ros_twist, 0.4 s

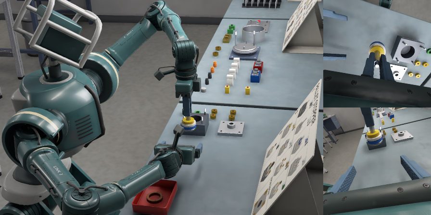R 405 33 64, -4 96 -29, 100 5 0, 105. L 402 138 132, 0 0 -100, -5 100 0, 13. Base. Camera 798 -1342 943, -28 84 -46, 96 28 -7

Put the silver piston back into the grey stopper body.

right_twist: {linear: {x: -0.001, y: 0.019, z: -0.003}, angular: {x: 0.00, y: 0.00, z: 0.00}}
right_gripper: {position: 0.105}
left_twist: {linear: {x: -0.005, y: 0.121, z: 0.025}, angular: {x: 0.00, y: 0.00, z: 0.00}}
left_gripper: {position: 0.000}
cmd_vel: {linear: {x: 0.000, y: 0.000}, angular: {z: 0.000}}
